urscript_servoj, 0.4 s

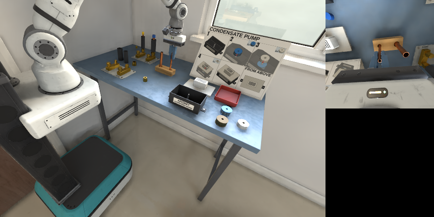R joints 25 34 96 0 51 -25, 571 -237 910, 0 0 -100, 0 100 0, 9. Torso joints 454. Camera -177 -624 1222, 67 36 -64, 54 -84 9
servoj([0.4368, 0.5855, 1.6672, 0.0052, 0.8917, -0.4392])
rq_move(235)
set_torso([0.454])

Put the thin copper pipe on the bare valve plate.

servoj([0.4391, 0.5518, 1.6467, 0.0050, 0.9460, -0.4412])
rq_move(238)
